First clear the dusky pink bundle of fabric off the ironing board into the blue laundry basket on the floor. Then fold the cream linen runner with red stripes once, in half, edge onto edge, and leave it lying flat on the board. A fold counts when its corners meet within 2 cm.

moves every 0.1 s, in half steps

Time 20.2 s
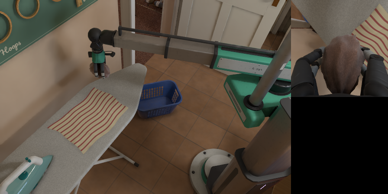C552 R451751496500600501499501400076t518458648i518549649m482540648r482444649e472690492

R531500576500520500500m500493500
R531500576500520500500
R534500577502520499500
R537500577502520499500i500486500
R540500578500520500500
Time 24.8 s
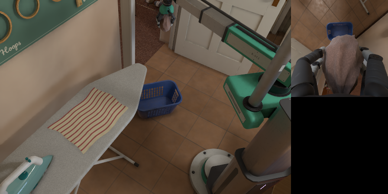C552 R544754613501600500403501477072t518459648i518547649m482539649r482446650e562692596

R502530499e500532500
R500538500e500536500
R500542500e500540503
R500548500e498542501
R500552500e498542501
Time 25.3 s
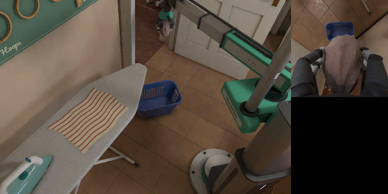C552 R544765613501600500403501477072t518459648i518547649m482539649r482446650e562703596

R500554500e498542501
R500554500e498542501
R500554500e498542501
R500556500e498542501
R500554500e498542501
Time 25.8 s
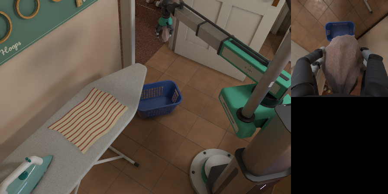C552 R544778613501600500403501477072t518459648i518547649m482539649r482446650e562715596

R500556500e498542501
R500556500e498542501
R500556500e498542501
R500556500e498542501
R500558500e500542500
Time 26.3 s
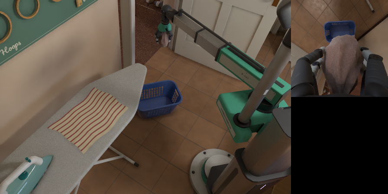C552 R544790613501600500403501477072t518459648i518547649m482539649r482446650e562728596

R500554500e500542500
R500556500e500542500
R500556500e500542500
R500556500e500542500
R500558500e500542500
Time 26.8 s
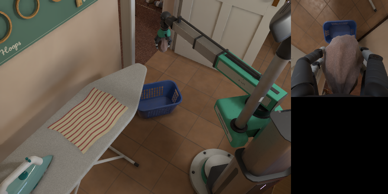C552 R544803613501600500403501477072t518459648i518547649m482539649r482446650e562740596

R500554500e500542500
R500554500e500542500
R500556500e500542500
R500556500e500542500
R500554500i499488500e500542500
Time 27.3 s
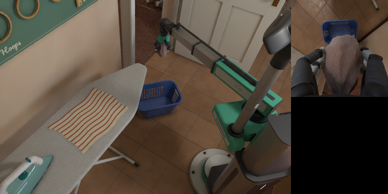C552 R544814613501600500403501477072t518459648i518547649m482539649r482446650e562753596

R500554500i499488500e500542500
R500556500i499488500e500542500
R500554500i499488500e500542500
R500556500i499488500e500542500
R502556499e500542500
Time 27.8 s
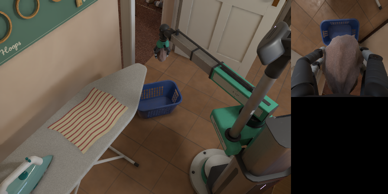C552 R544828613501600500403501477072t518459648i518547649m482539649r482446650e562765596

R500554497i499489500e500542500
R500554500i499489500e498542501
R498554501i499489500e500542503
R500554500i499489500e500542503
R500554500i499489500e501542502
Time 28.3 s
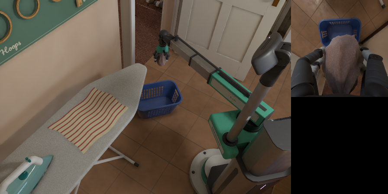C552 R544840613501600500403501477072t518459648i518547649m482539649r482446650e562778596

R500552500i499489500e500542503
R500546500i499489500e500542503
R500538500i499489500e498538501
R500528500i499489500e500528503
R500518500i499489500e500518503
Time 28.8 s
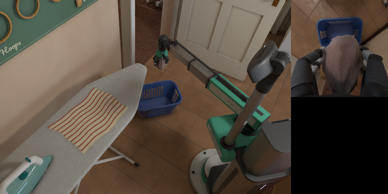C552 R544850613501600500403501477072t518459648i518547649m482539649r482446650e562789596

R500510500i499489500
Ri499489500
Ri499489500
Ri499489500
Ri499489500
Ri499489500
Ri499489500
R500504500i499489500
R500512500i499489500e501514502
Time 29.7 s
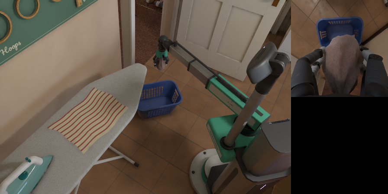C552 R544851613501600500403501477072t518459648i518547649m482539649r482446650e562790596

R500522500i499489500e501524502
R500532500i499489500e501532502
R500540500i499489500e498538501
R500548500i499489500e498542501
R500554500i499489500e498542501
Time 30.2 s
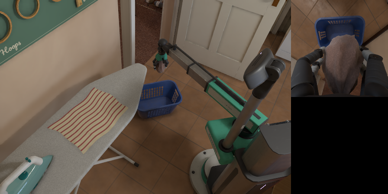C552 R544861613501600500403501477072t518459648i518547649m482539649r482446650e562799596

R500554500i499489500e500542503
R500554500i499489500e501542502
R500556500i499489500e501542502
R500556500i499489500e500542500
R500554500i499489500e500542500
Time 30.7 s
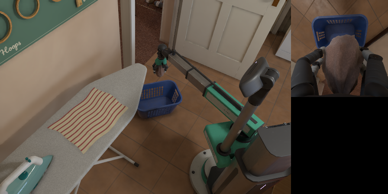C552 R544872613501600500403501477072t518459648i518547649m482539649r482446650e562812596

R500554500i499489500e500542500
R500554500i499489500e500542500
R500554500i499489500e500542500
R500556500i499489500e500542500
R500556500i499489500e500542500
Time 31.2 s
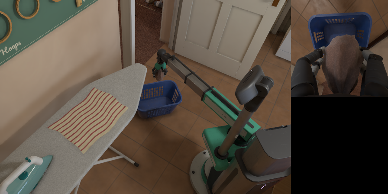C552 R544886613501600500403501477072t518459648i518547649m482539649r482446650e562824596

R500556500i499489500e500542500
R500556500i499489500e500542500
R500554500i499489500e500542500
R500554500i499489500e500542500
R500556500i499489500e500542500
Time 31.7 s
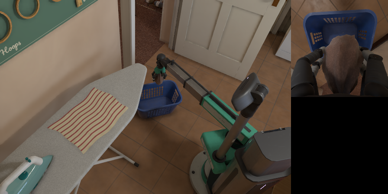C552 R544897613501600500403501477072t518459648i518547649m482539649r482446650e562837596

R500554500i499489500e500542500
R500556500i499489500e500542500
R500554500i499489500e500542500
R500548500i499489500e500542500
R500538500i499489500e500538500
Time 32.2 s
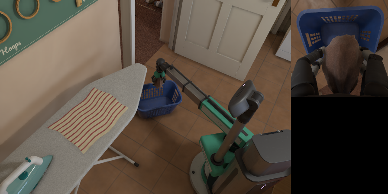C552 R544911613501600500403501477072t518459648i518547649m482539649r482446650e562849596

R500522500i499489500
R500508500i499489500
Ri499489500
Ri499489500
Ri499489500
Ri499489500
Ri499489500
R500502500i499489500
R500510500i499489500e500510500
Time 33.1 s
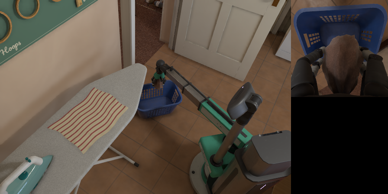C552 R544914613501600500403501477072t518459648i518547649m482539649r482446650e562853596

R500520500i499489500e500520500
R500528500i499489500e500530500
R500536500i499489500e500536500
R500544500i499489500e500540500
R500552500i499489500e500544500
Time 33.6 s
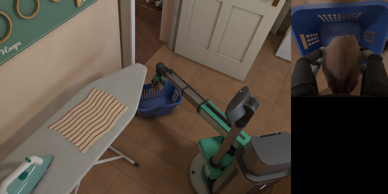C552 R544922613501600500403501477072t518459648i518547649m482539649r482446650e562861596

R500556500i499489500e500544500
R500556500i498489500e500542500
R500556500i498489500e500542500
R500556500i498489500e500542500
R500554500i498489500e500542500
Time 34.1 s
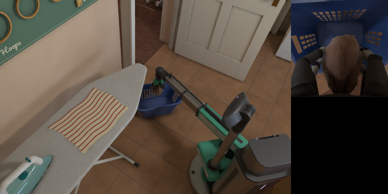C552 R544935613501600500403501477072t518459648i518547649m482539649r482446650e562874596

R500554500i498489500e500542500
R500554500i498489500e500542500
R500554500i498489500e500542500
R500558500i498489500e500542500
R500556500i498489500m499494500e500542500
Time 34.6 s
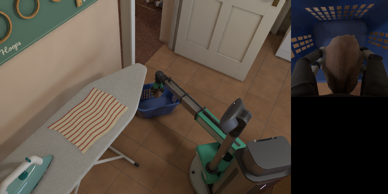C552 R544947613501600500403501477072t518459648i518547649m482539649r482446650e562886596

R500556500i498489500m499494500e500542500
R500556500i498489500e500542500
R500554500i498489500e500542500
R500556500i498489500e500542500
R500556500i498489500e500542500
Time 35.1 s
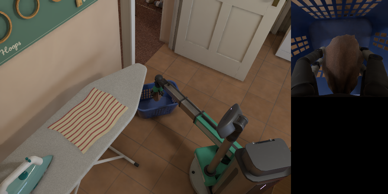C552 R544960613501600500403501477072t518459648i518547649m482539649r482446650e562899596

R500554500i498489500e500542500
R500556500i498489500e500542500
R500556500i498489500m499495500e500542500
R500554500i498489500m499495500e500542500
R500552500i498489500e500542500
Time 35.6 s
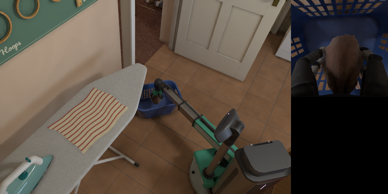C552 R544972613501600500403501477072t518459648i518547649m482539649r482446650e562911596

R500544500i498489500e500542500
R500534500i498489500e500534500
R500520500i498489500
Ri498489500
Ri498489500
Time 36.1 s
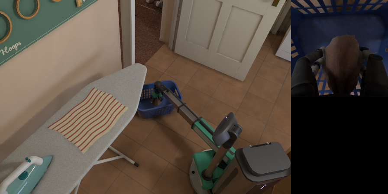C552 R544980613501600500403501477072t518459648i518547649m482539649r482446650e562919596

Ri498489500
Ri498489500
Ri498489500
R500502500t500502501i498490500r500512501
Rt500501500i499495500m500498500r500506501
Rt500499500i500501500m500501500r500499500
Rt500498499i500502500m500502500r500498500
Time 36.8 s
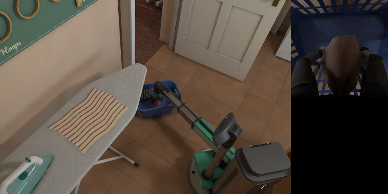C552 R544980613501600500403501477074t518458648i518548649m482539649r482445650e562919596

Rt500497500i500503501m500503500r500497501
Rt500496500i500504501m500504500r500496501
Rt500485500i500512500m500514499r500488499
Rt500477499i500522498m500526498r500478493
Rt500473498i500529492m500532496r500470485
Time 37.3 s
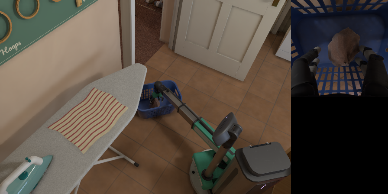C552 R544980613501600500403501477110t518439648i518565649m482558649r482428647e562919596

Rt500476494i500531485m500531492r500466480
Rt500479490i500531481m500528487r500474484
Rt500478486i500524485m500523487
Rt500486490i500515490m500515490
Rt500490493i500504497
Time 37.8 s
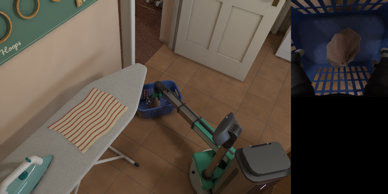C552 R544980613501600500403501477126t518408635i518601630m482593635r482398629e562919596

Ri500497501
Ri500495503
hold
Rr500501501
Rr500504502
Rr500506503
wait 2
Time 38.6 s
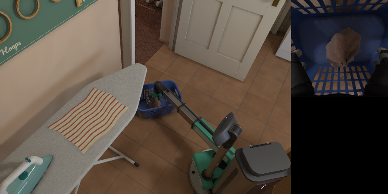C552 R544980613501600500403501477126t518404632i518596632m482596633r482404632e562919596

R500498500
R500492500
R500486500e500486500
R500480500e500480500
R500472500e500472500
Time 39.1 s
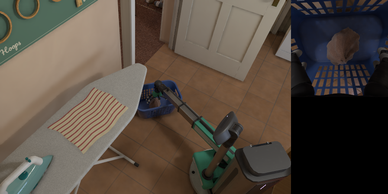C552 R544976613501600500403501477126t518404632i518596632m482596633r482404633e562916596

R500466500e500466500
R500460500e500462500
R500456500e500458500
R500450500e500456500
R500446500e500458500
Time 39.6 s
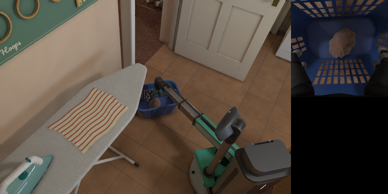C552 R544965613501600500403501477126t518404632i518596632m482596633r482404633e562905596

R500444500e501458502
R500444500e501458502
R500446500e500458500
R500444500e498458501
R500444500e498458501
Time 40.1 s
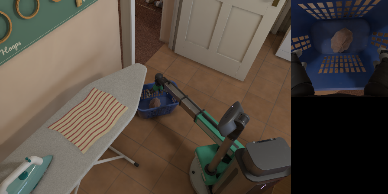C552 R544952613501600500403501477126t518404632i518596632m482596633r482404633e562892596

R500446500e500458503
R500442500e501458502
R500442500e501458502
R500446500e498458501
R500444500e498458501
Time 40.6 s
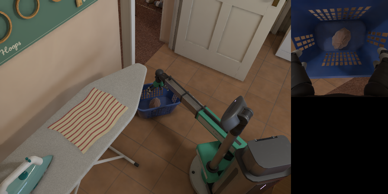C552 R544940613501600500403501477126t518404632i518596632m482596633r482404633e562880596

R499444498e498458501
R500444500e498458501
R500442500e500458503
R500446500e500458503
R500444500e500458503
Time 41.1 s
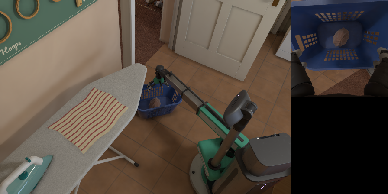C552 R544927613501600500403501477126t518404632i518596632m482596633r482404633e562867595

R500444500e500458503
R500444500e500458503
R500444500e500458503
R500444500e500458503
R500444500e500458503
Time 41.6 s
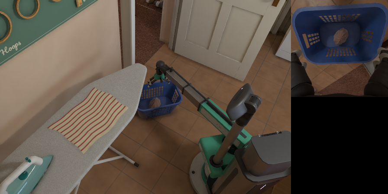C552 R544915613501600500403501477126t518404632i518596632m482596633r482404633e562855596

R500446500e500458503
R500444500e500458503
R500446500e500458503
R500444500e500458503
R500446500e500458503
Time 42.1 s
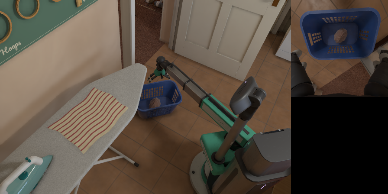C552 R544902613501600500403501477126t518404632i518596632m482596633r482404633e562842596

R500444500e500458503
R500444500e500458503
R500444500e500458503
R500444500e500458503
R500446500e500458503
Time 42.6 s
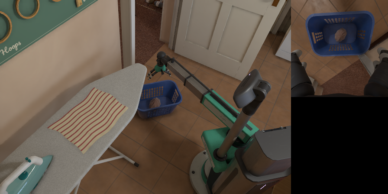C552 R544890613501600500403501477126t518404632i518596632m482596633r482404633e562830596

R500450500e500458503
R500456500e500458503
R500466500e500466503
R500478500e500478503
R500486500
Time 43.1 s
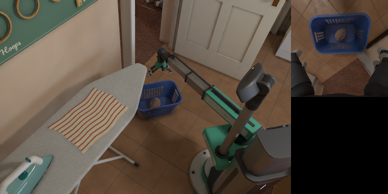C552 R544881613501600500403501477126t518404632i518596632m482596633r482404633e562820596

R500492500
hold
hold
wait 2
R500494500
R500486500e500486503
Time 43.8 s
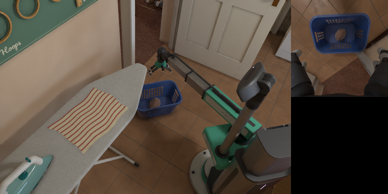C552 R544879613501600500403501477126t518404632i518596632m482596633r482404633e562818596

R500476500e500476503
R500466500e500466503
R500458500e500460503
R500450500e498458501
R500442500e498458501
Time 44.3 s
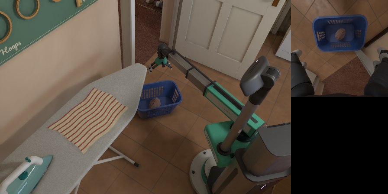C552 R544869613501600500403501477126t518404632i518596632m482596633r482404633e562809596

R500442500e498458501
R500444500e500458503
R500442500e500458503
R500444500e500458503
R500444500e500458503
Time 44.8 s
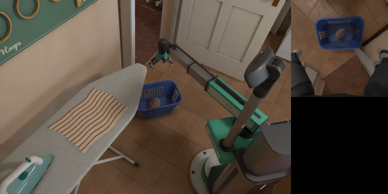C552 R544856613501600500403501477126t518404632i518596632m482596633r482404633e562796596

R500444500e500458503
R500446500e498458501
R500442500e498458501
R500444500e498458501
R500446500e500458503
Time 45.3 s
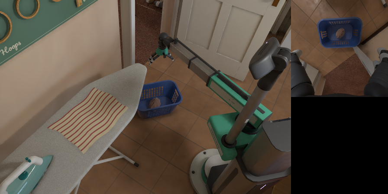C552 R544844613501600500403501477126t518404632i518596632m482596633r482404633e562784596

R500444500e500458503
R500444500e500458503
R500444500e498458501
R500446500e498458501
R500444500e498458501
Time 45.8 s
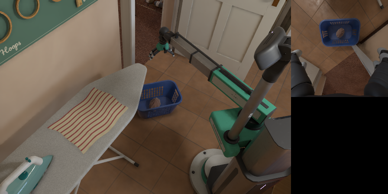C552 R544831613501600500403501477126t518404632i518596632m482596633r482404633e562771596

R500448500e500458503
R500456500e500458503
R500468500e500468503
R500482500
hold
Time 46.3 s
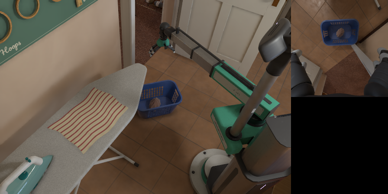C552 R544823613501600500403501477126t518404632i518596632m482596633r482404633e562762596

hold
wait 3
R500498500
R500490500e500490503
R500478500e500478503
R500468500e498468501
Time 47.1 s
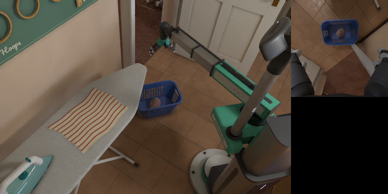C552 R544820613501600500403501477126t518404632i518596632m482596633r482404633e562759596

R500460500e498462501
R500452500e498458501
R500444500e500456503
R500444500e500458503
R500442500e500458503
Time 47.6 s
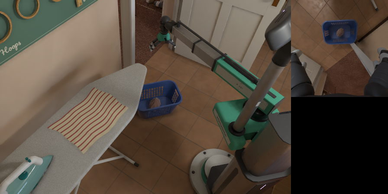C552 R544809613501600500403501477126t518404632i518596632m482596633r482404633e562747596

R500444500e498458501
R500446500e498458501
R500442500e498458501
R500442500e500458503
R500444500e500458503
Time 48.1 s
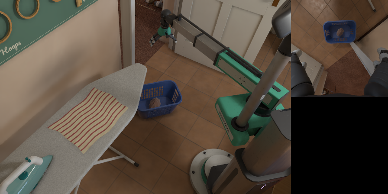C552 R544796613501600500403501477126t518404632i518596632m482596633r482404633e562735596

R500444500e500458503
R500446500e498458501
R500444500e498458501
R500442500e498458501
R500444500e500458503
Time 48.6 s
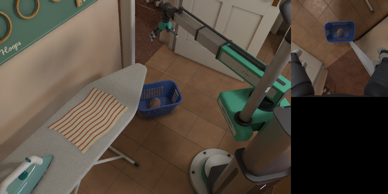C552 R544784613501600500403501477126t518404632i518596632m482596633r482404633e562722596

R500444500e500458503
R500444500e500458503
R500444500e498458501
R500448500e498458501
R500454500e498458501
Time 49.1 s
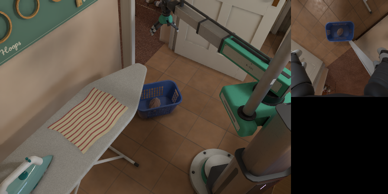C552 R544772613501600500403501477126t518404632i518596632m482596633r482404633e562710596

R500466500e498466501
R500482500
hold
R500500500
hold
hold
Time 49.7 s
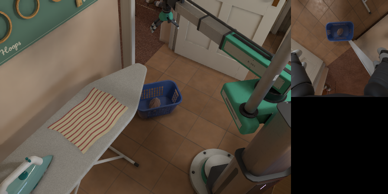C552 R544766613501600500403501477126t518404632i518596632m482596633r482404633e562705596

R482498493t500506505i500494503m500495503r500505503
R467498485500498500500t500513510i500487509m500488509r500512509
R460500482500496500500t500513509m500488508r500512508
R459500481498496501500t500513508i500488508m500489507r500511507
R457500479498496501500t500511507i500487508m500485508r500515508
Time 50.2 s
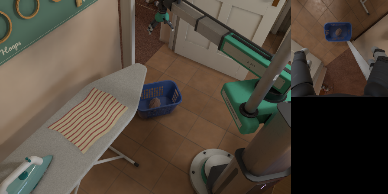C552 R536766610501600500403501475126t518418642i518584641m482584641r482416641e555705593

R456500478500496500500i500487506
R454500474500494500500t500507503i500488504m500489504r500511504
R453500473500494500500t500508501i500488502m500490502r500510502
R453500473500496500500i500487500m500487500r500513500
R451500471500496500500t500505500i500488500m500488500r500512500
